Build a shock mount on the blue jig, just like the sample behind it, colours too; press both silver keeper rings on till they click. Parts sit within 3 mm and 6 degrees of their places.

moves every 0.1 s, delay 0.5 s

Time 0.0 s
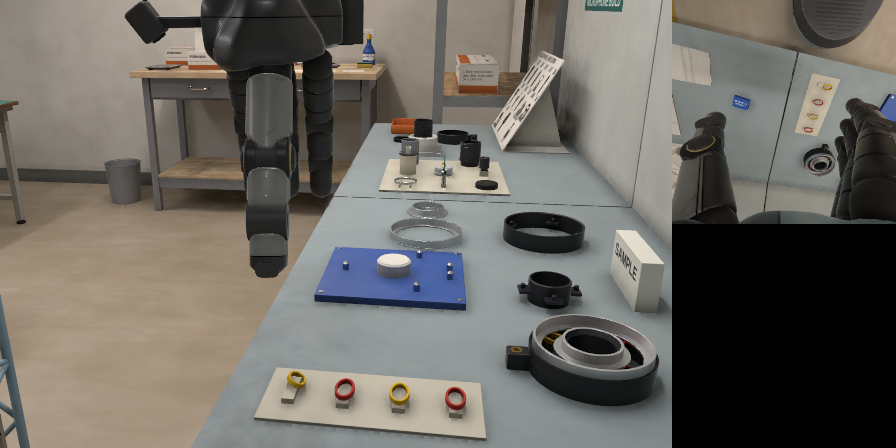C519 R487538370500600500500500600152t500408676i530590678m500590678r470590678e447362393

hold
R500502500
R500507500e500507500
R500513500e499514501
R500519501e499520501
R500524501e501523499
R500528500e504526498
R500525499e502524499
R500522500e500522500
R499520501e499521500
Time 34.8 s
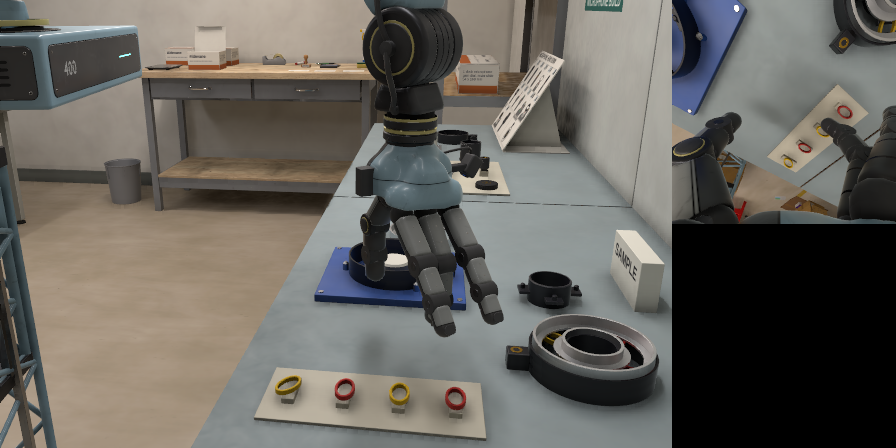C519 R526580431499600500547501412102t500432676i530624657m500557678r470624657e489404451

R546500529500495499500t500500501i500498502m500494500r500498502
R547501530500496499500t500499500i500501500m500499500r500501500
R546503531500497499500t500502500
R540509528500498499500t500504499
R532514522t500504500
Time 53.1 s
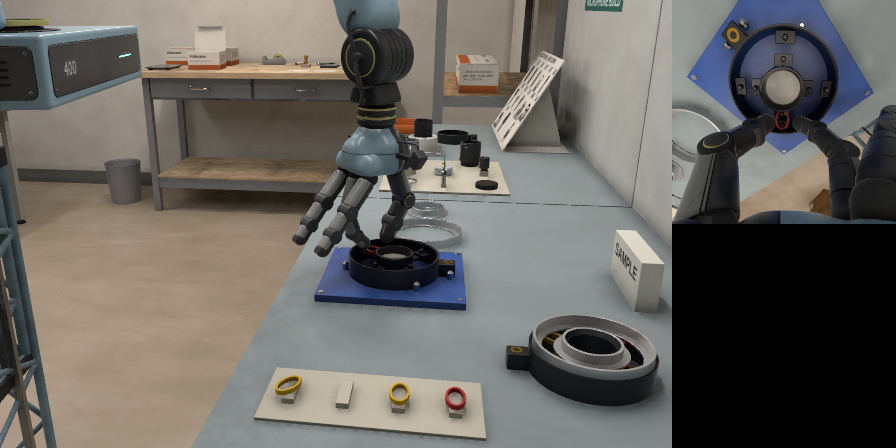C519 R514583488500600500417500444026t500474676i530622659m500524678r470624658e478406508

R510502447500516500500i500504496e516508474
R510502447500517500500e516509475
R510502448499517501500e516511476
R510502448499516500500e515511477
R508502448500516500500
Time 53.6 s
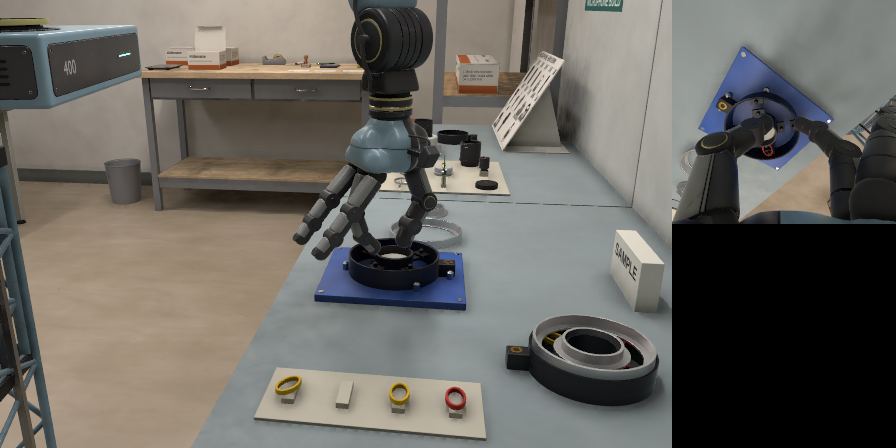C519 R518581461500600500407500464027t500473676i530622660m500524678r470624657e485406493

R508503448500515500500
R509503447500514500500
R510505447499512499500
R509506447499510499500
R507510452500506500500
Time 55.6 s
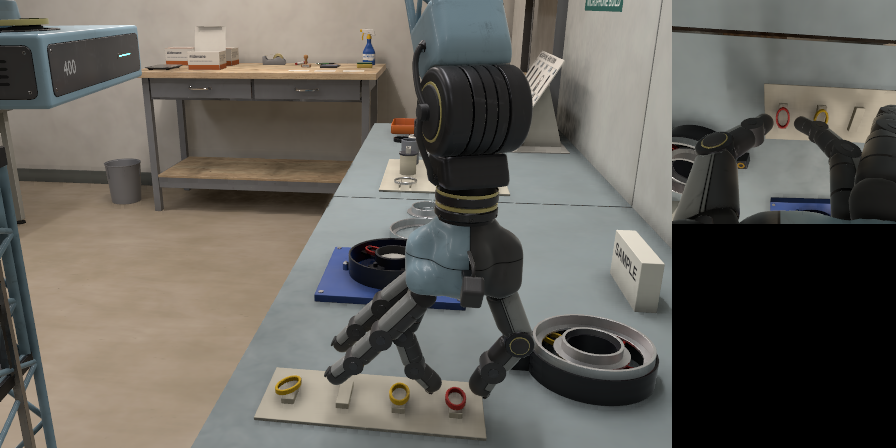C519 R529594396500600500401500516027t500473676i530622659m500524678r470625657e505429456

Rt500503500i500503497m500496500
Rt500507500m500495500
Rt500504500
Rt500505500i500503497m500495500
Rt500505500m500495500
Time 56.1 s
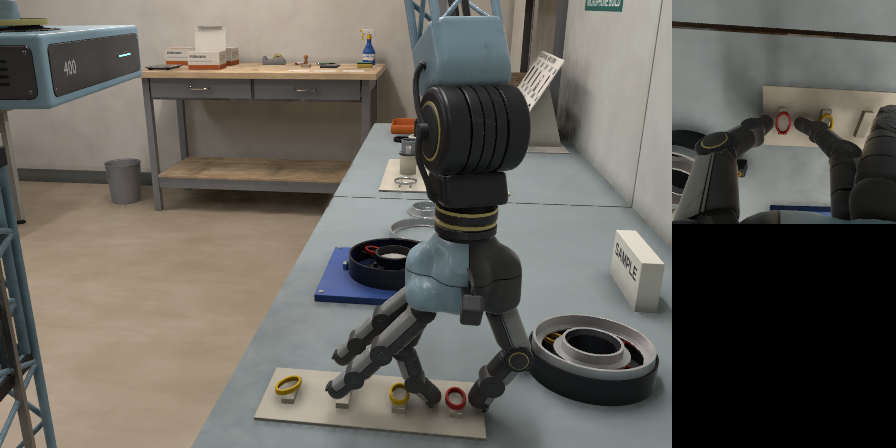C519 R529597396500600500401500515027t500474676i530622659m500524678r470625657e506432456

Rt500502500i500503497m500497499r500499501
Rt500504498i500500499m500493497r500494505
Rt500505498i500496504m500491497r500493506
R499502500t500506498i500493505m500491497r500492506
R499500500i500493505r500492506
R499498499i500492505r500492506
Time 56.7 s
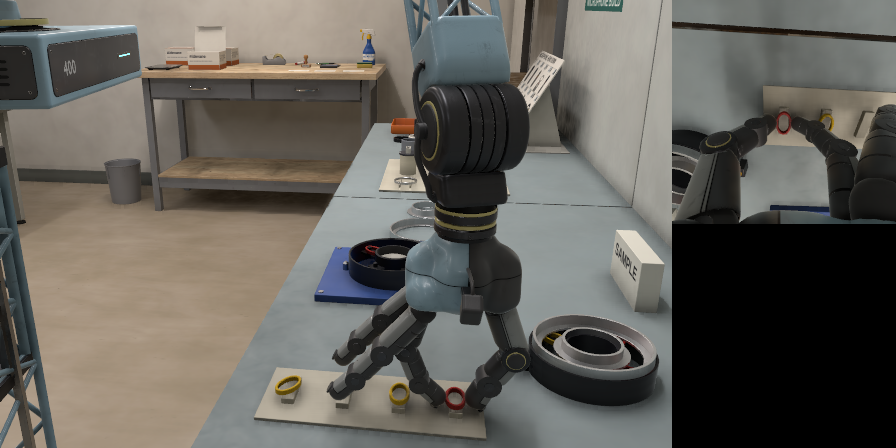C519 R529597396500600500401500515018t500478676i530621661m500520679r470625657e506431456

R499490501t500505499i500492505m500493498r500492505
R498480505500499500500t500503499m500496499r500492505
R496475517500491500500r500494504
R494477534500479500500i500501499r500499501
R492482545500467500500i500503498r500502499
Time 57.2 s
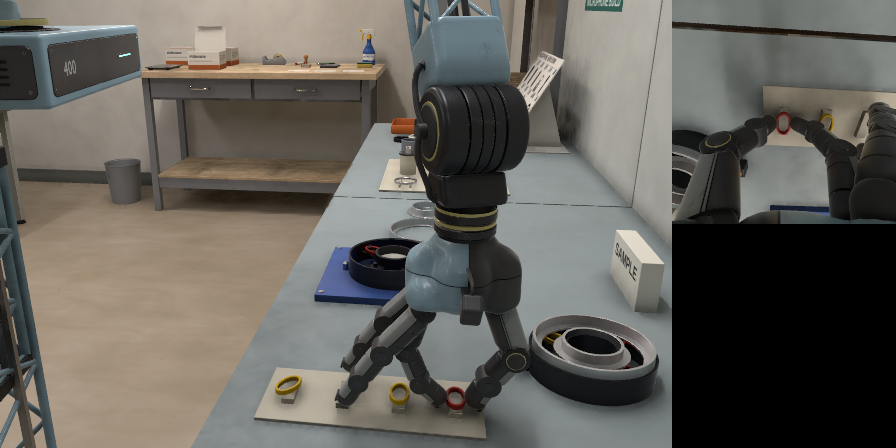C519 R529597396500600500401500515017t500478676i530611668m500519678r470613666e506431456

R489488550500458501500
R489493548500454501500t500504499i500501500m500494498r500500499
R490495544500453500500t500505499i500497501m500493498r500497501
R490495542500453500500t500506498i500496502m500492497r500495503
R489496541501453501500i500495503m500491497r500494503
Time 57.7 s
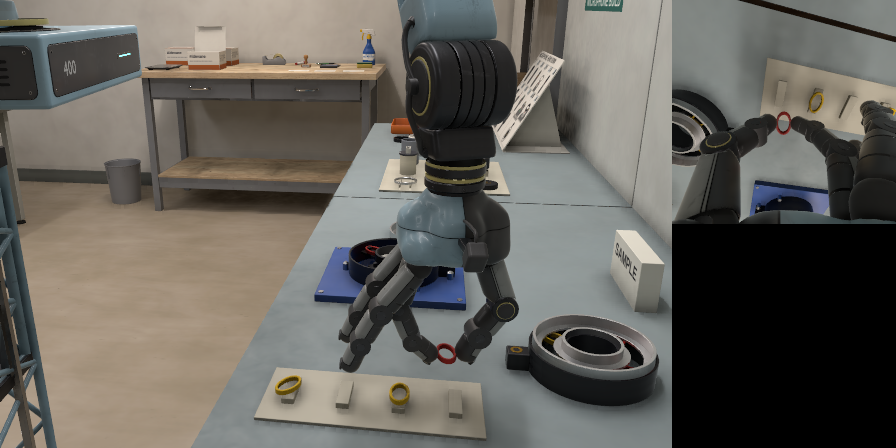C519 R527586409501600500401501486018t500478676i530607670m500519678r470607670e499418462

R490497541501453501500i500493504r500493504
R492497541501453500500i500493504r500493503
R491497542501453500500r500495503
R489497544501453501500i500496501
R488497548500456501500
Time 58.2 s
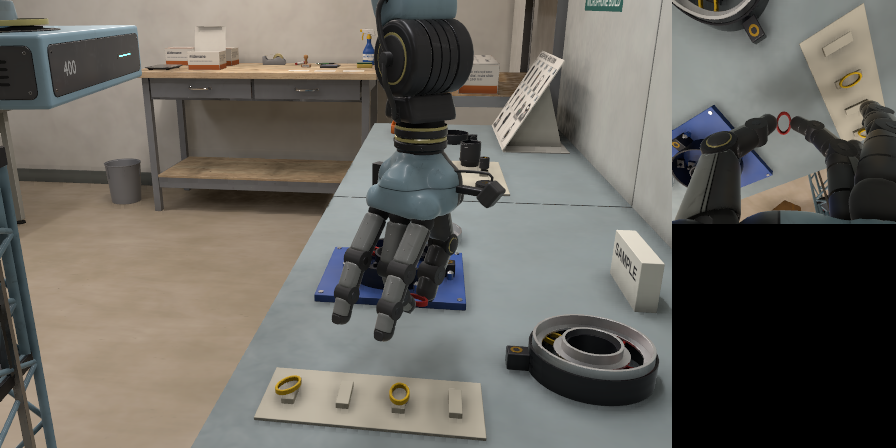C519 R521583433500600500448500414017t500479676i530604672m500519678r470603672e491406464

R488498553500461500500
R488503551501472500500
R488509545501486500500i500499501r500499500
R491514532501496500500
R495515516t500505498i500500501m500493497
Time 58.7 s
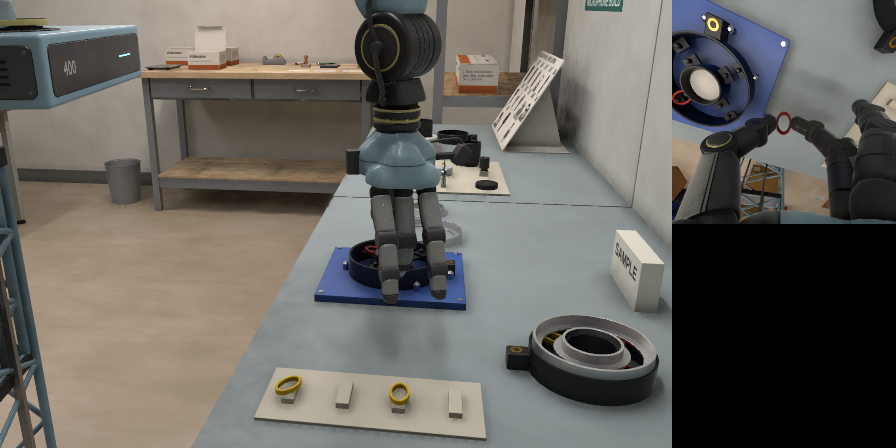C519 R516582457500600500534500406017t500479676i530595676m500519678r470596676e487401469

R499512505500500500500t500504499i500503498m500494498r500504498
Rt500503499i500507496m500496499r500508496
R500502500i500510495r500510495
Ri500510495r500509495
R500500499i500507496r500507496
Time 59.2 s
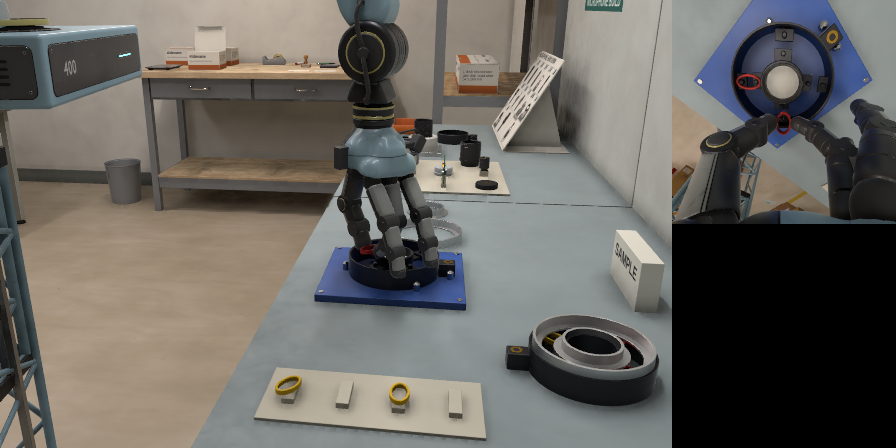C519 R511587477500600500558500419017t500479676i530595676m500519678r470595676e487404479

hold
Ri500503498r500503498
hold
hold
R500500500500497500500
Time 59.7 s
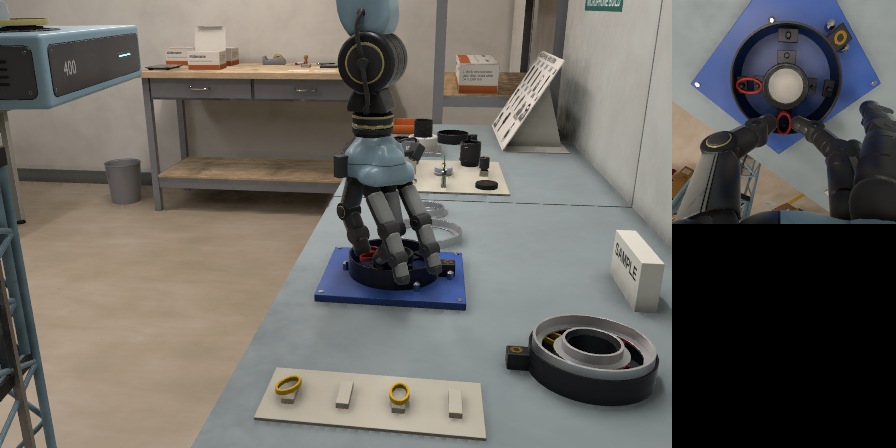C519 R511588477500600500558500419017t500479676i530607670m500519678r470606670e488405480

R499501499500495500500
R499503499
R500504500500499500500
R501504500
R500504500
R500503499
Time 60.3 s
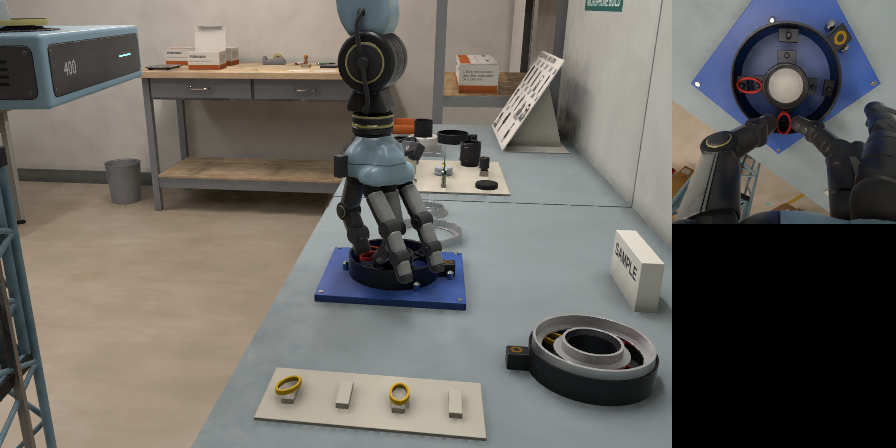C519 R511588478500600500560500420017t500479676i530609668m500519678r470609668e489406479

R500503499
R500503500
R500503500
R500503500500501500500
R499503500500502500500
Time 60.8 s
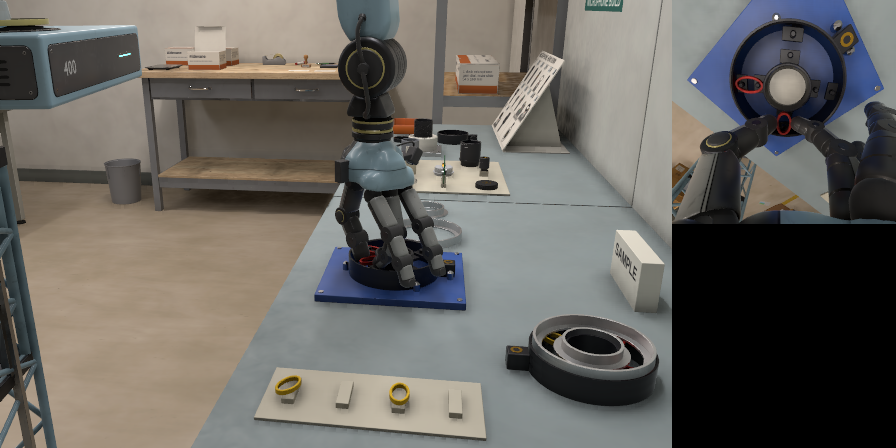C519 R511590477500600500562500421017t500479676i530609668m500519678r470609668e490407479

R499502500500502500500
hold
hold
hold
Rt500502499r500501500
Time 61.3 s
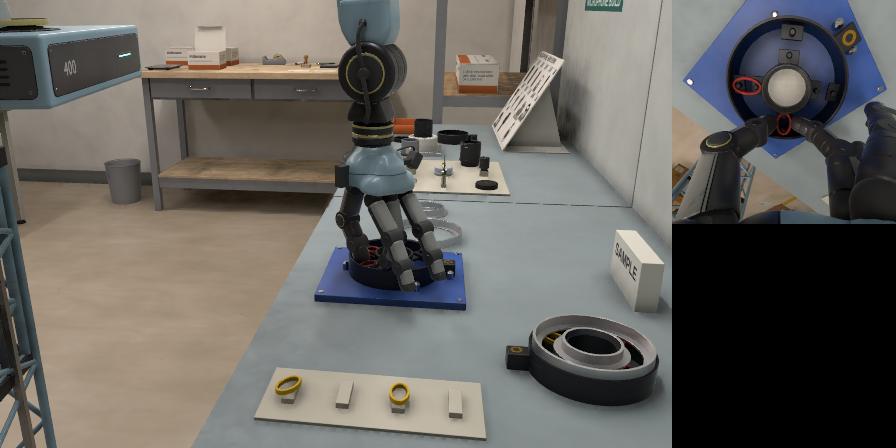C519 R511592477500600500561500421017t500479676i530609668m500519678r470609668e491409478

Rt500501500m500498500
Rt500499500m500501500r500499500
hold
Rt500499500
Rt500499500m500501500
